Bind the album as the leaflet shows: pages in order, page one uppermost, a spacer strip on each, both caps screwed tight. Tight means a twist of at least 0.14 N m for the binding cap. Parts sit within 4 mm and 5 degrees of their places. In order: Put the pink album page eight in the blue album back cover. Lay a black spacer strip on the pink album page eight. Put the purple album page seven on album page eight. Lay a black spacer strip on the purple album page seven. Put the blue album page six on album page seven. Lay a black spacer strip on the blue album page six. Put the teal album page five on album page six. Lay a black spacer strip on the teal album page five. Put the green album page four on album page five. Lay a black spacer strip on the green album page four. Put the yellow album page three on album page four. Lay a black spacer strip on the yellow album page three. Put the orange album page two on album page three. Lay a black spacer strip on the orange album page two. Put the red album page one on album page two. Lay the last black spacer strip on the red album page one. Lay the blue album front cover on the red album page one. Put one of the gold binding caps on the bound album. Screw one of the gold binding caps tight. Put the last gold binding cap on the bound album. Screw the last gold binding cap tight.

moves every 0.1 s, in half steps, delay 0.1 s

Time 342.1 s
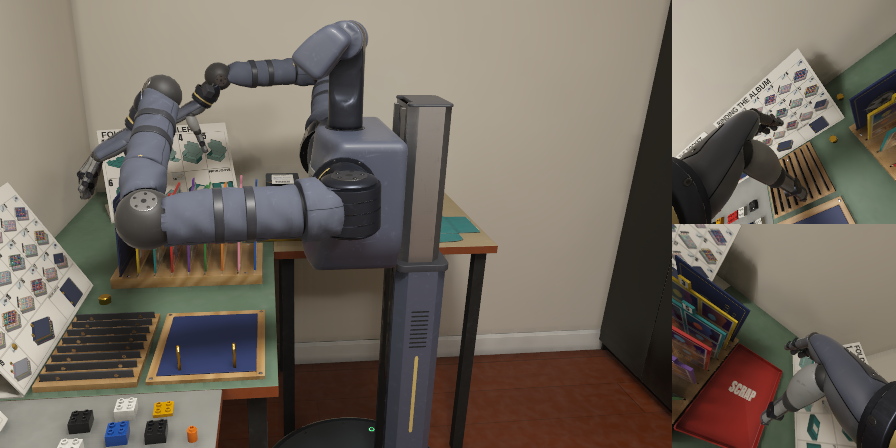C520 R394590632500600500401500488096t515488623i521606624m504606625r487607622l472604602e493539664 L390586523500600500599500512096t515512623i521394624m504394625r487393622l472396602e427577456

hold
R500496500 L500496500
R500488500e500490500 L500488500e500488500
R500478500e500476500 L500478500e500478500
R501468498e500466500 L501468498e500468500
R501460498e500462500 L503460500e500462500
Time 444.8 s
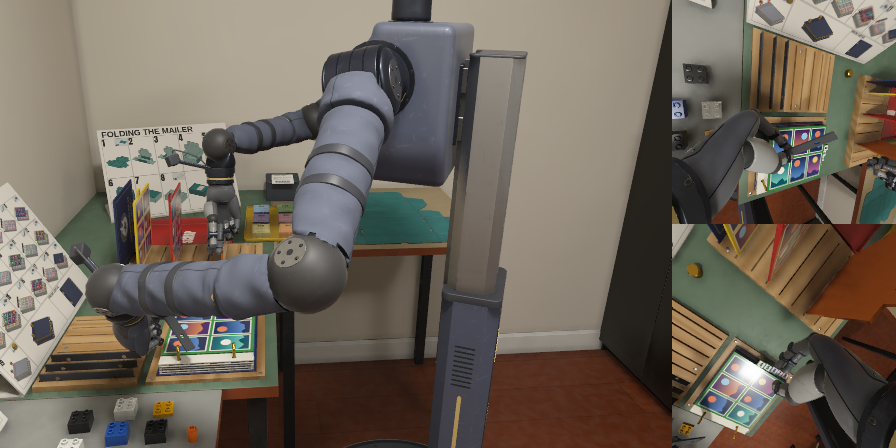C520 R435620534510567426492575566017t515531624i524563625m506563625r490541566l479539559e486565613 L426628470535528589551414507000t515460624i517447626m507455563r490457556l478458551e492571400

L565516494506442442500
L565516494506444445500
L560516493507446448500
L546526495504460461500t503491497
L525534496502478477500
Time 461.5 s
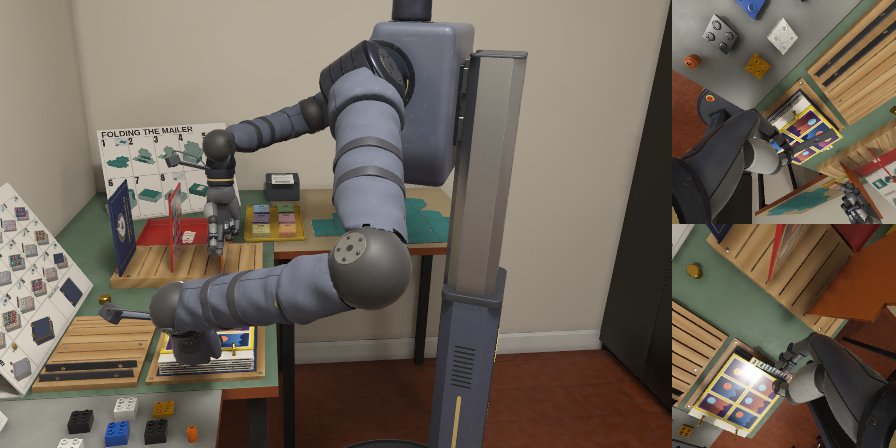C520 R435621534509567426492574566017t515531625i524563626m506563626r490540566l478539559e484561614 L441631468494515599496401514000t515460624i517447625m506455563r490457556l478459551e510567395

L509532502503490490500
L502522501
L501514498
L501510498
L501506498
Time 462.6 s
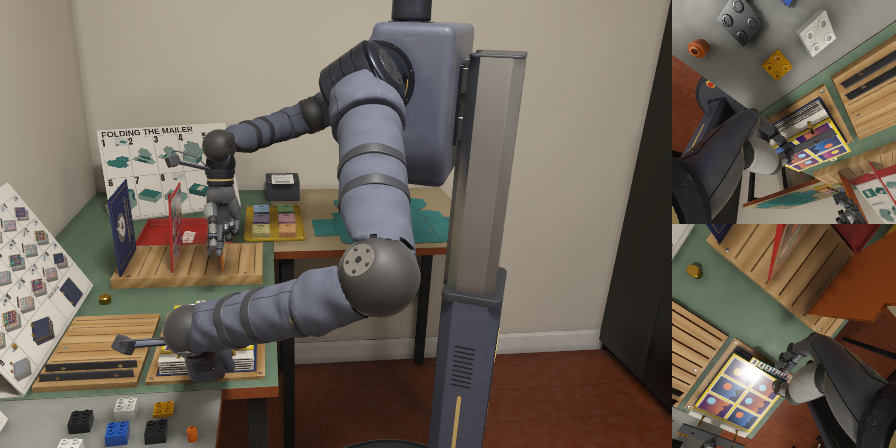C520 R435621534509567426492574567017t515531625i524563626m506563626r490540566l478539559e484561614 L443639467488513598488401512000t515460624i517447625m506455563r490457556l478459551e513571397

R498446519517472520500t500503499i500499499m500498499r500501500l500501500 L503514502
R499434524521466526500t500504499i499498500m500498500r500500499l500501499 L503512500
R500426527523462530500t499496501i500501501m500501501r500500501l500500502 L500506500
R498426529524462531500 L498504499
R498432529524462528500r500500501e496438522 L501504498
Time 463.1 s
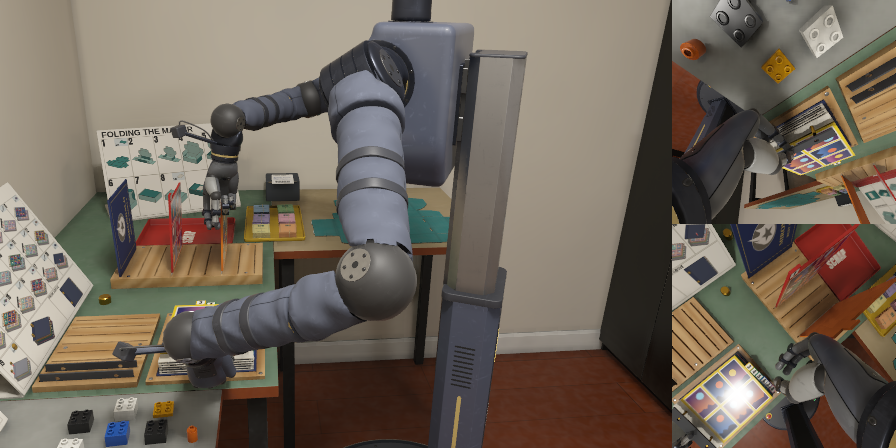C520 R434606540511580442459557571009t515536623i523560625m506560625r490540565l478539558e482550619 L443642468489514598487402512000t515460624i517447625m506455563r490457556l478459551e513572398

R498438533524460528500 L501504498
R498450539522458527500 L502504501
R498464546520458523500
R496476555520458520500 L502504501
R494488561521458518500 L499508502
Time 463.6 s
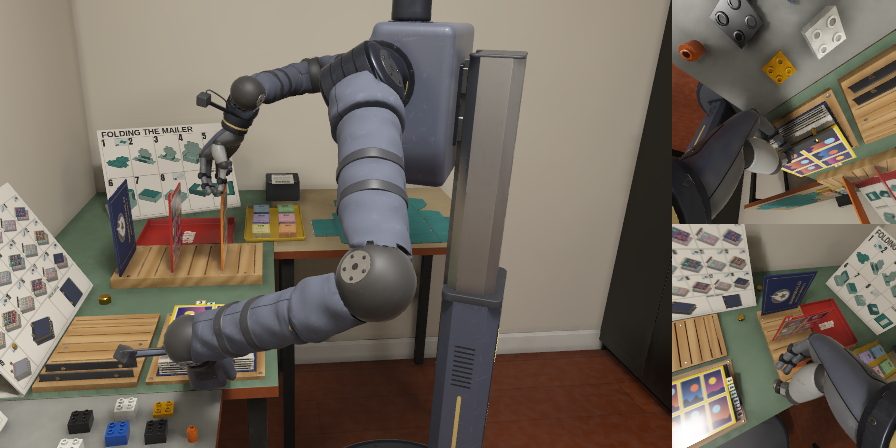C520 R434591551507593464422527557013t515533624i523561626m506561625r490540566l479539560e485537627 L444643468489514598487402512000t515460624i517447625m506455563r490457556l478459551e513573399

R494500565521456516500 L499508502t503491497
R494506565519456514500e551480546 L500504500
R497512568519456514500
R497514570519456514500
R496514569518456513500
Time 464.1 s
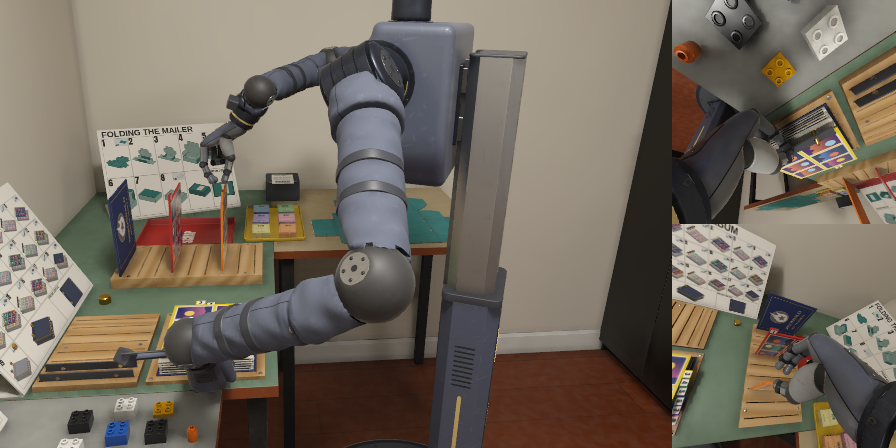C520 R432591570502599485403505522013t515533624i523561626m506561625r490540566l479539560e498531640 L443644468489514598487402512000t516460624i517447625m506455563r490457556l478459551e512574399

R492512564518460513500
R494510551514468511500
R498506536510478507500
R500502517505488504500
R499500504
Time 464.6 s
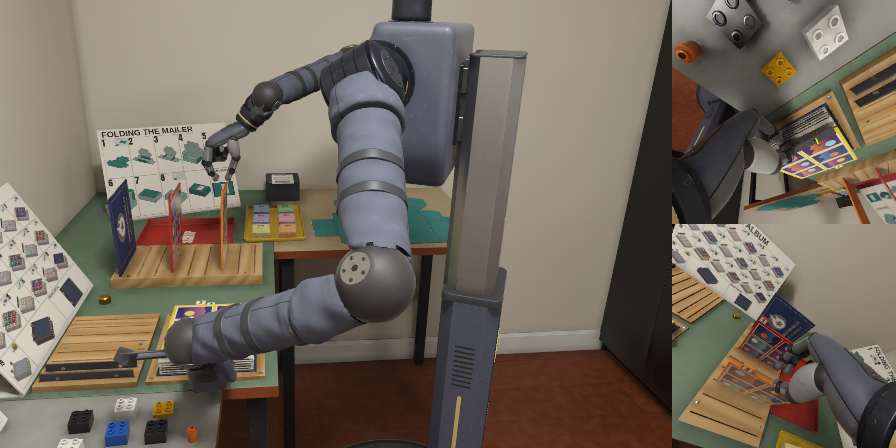C520 R430595586494600499401494489013t515533624i523561626m506561625r490540566l479539560e511530647 L444645468489514598487402512000t516460624i517447625m506455563r490457556l478459551e513574399

hold
R500500500
R500502500
R501518498 L500500500496500499500
R501536498e494514495 L498498499493500500500
R502542501e497514498 L498498499490502500500
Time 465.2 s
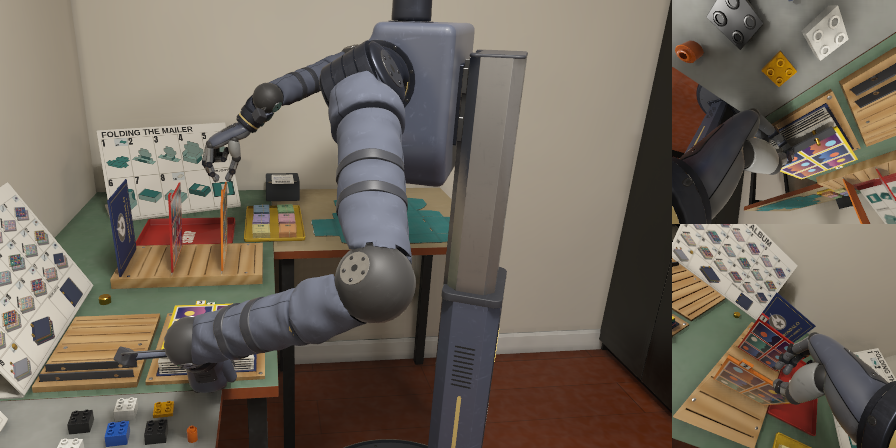C520 R430596586494600500401494487013t515533624i523561626m506561625r490540566l479539560e511531647 L444645468489515598487402514000t516460624i517447625m506455563r490457556l478459551e512573399

R500540503 L499498502489502502500
R500536500 L499498502489500502500
R500532500 L502496501492500501500
R500520500 L500498500492500501500
L499498502492500501500
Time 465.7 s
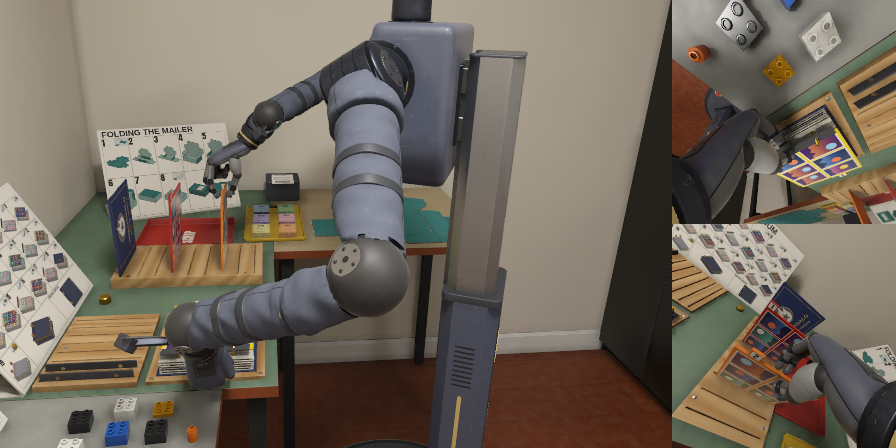C520 R430607586494600500401494487013t515533624i523561626m506561625r490540566l479539560e510536646 L443644468489524596487403523000t516460624i517447626m506455563r490457556l478459551e510570397

L497498500494500501500
hold
hold
Rt500503500i500496500m500497500 Lt501493497i501506498
Rt500505500i500495500m500495500 Lt500497499i500502499
